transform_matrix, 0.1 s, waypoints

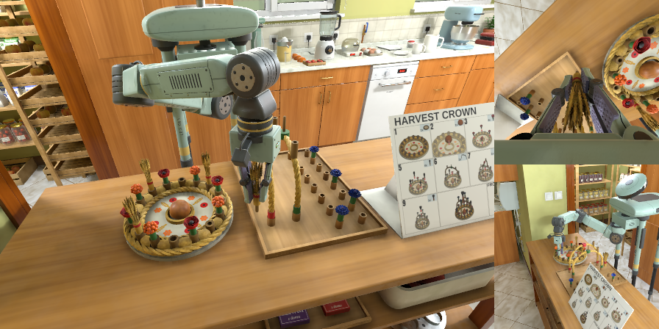R 746 27 171, 0 1 -100, -57 -82 -1, 17. Base. Camera 1171 -81 522, -82 17 -54, 23 97 -4
matrix: 0.820 -0.572 0.002 0.746 -0.572 -0.820 0.006 0.027 -0.002 -0.006 -1.000 0.171; gripper: 0.017
base: 0.000 0.000 0.000

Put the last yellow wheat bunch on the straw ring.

matrix: 0.724 -0.690 -0.003 0.721 -0.690 -0.724 -0.003 -0.039 0.000 0.004 -1.000 0.162; gripper: 0.007
